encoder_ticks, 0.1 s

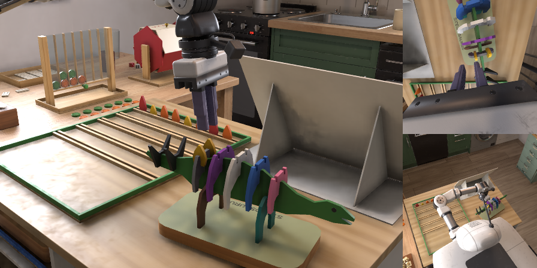R joints -9 107 92 107 76 76 -13, 579 -373 199, 1 -14 -99, -100 -9 0, 21. Torso joints 650. Base. Camera -56 -838 487, 74 56 -37, 60 -80 0
1949,3263,3096,3264,2912,2908,1906,21,650,0,0,2048

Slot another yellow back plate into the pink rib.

1895,3259,3091,3244,2899,2932,1992,21,650,0,0,2048
